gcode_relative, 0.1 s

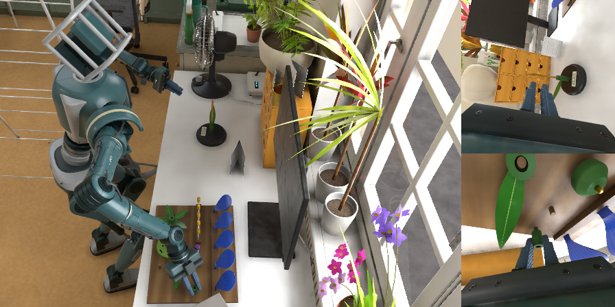R 135 -684 779, 14 -56 -82, 97 24 0, 19. L 402 109 945, 55 -80 -24, -14 20 -97, 11. Base. Camera -127 -1315 2111, 35 61 -71, 89 -44 6

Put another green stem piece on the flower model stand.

T1 G91 G1 X-0.8 Y-0.2 Z12.7 A0.0 B0.0 C0.0 S12.9
